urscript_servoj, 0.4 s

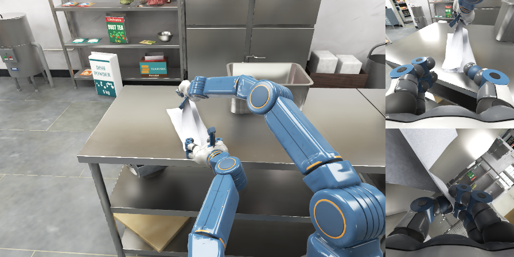R joints 64 48 21 49 94 -21 -155, 435 -863 102, 36 -79 -50, 74 -8 66, 0, tips 0 -5 110, 18 7 113, -16 7 113. L joints -23 103 73 80 16 -42 -17, 349 -499 98, 39 -89 -24, -91 -41 0, 45, tips 0 34 116, 15 -33 117, -15 -33 118. Torso joints 96. Camera 316 199 635, 7 -82 -56, -100 -7 -2
servoj([1.1238, 0.8339, 0.3700, 0.8608, 1.6481, -0.3614, -2.7138]) # right
rq_move(255) # right
set_thumb([0.000, -0.005, 0.110]) # right
set_index([0.018, 0.007, 0.113]) # right
set_middle([-0.016, 0.007, 0.113]) # right
servoj([-0.3949, 1.8062, 1.2728, 1.4037, 0.2819, -0.7351, -0.2924]) # left
rq_move(156) # left
set_thumb([0.000, 0.034, 0.116]) # left
set_index([0.015, -0.033, 0.117]) # left
set_middle([-0.015, -0.033, 0.118]) # left
set_torso([0.096])

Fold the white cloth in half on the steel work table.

servoj([1.1269, 0.7529, 0.3644, 0.9274, 1.6266, -0.3375, -2.6054]) # right
set_thumb([0.000, 0.005, 0.101]) # right
set_index([0.015, -0.003, 0.106]) # right
set_middle([-0.015, -0.002, 0.106]) # right
servoj([-0.3621, 1.8160, 1.2774, 1.4576, 0.2230, -0.7554, -0.2680]) # left
set_middle([-0.015, -0.033, 0.117]) # left
